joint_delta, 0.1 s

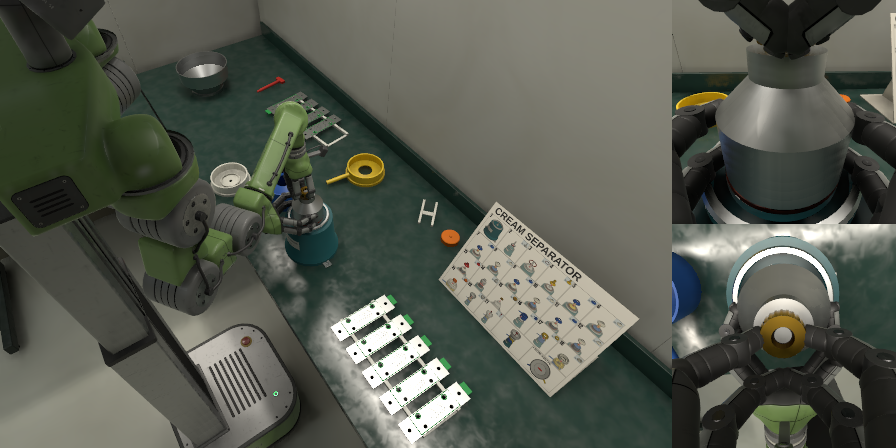R joints -35 -14 78 47 122 145 -106, 428 43 1036, 0 0 -100, -12 -99 0, 20, tips 18 -18 145, 18 18 145, -18 2 145, -18 -4 145. L joints -48 -37 22 88 66 48 7, 443 41 957, 99 -13 -10, -13 -99 0, 78, tips 18 47 147, 18 -46 147, -18 -46 146, -18 47 147. Torso joints 830. Base. Camera 58 -735 1919, 34 54 -77, 83 -55 -2

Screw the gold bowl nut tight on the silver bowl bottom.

R498511475524493512594485t500523489i500465480m500465474r500534476 L499501500499499502500485t500483499i500528496m500529495r500471496 B500500500
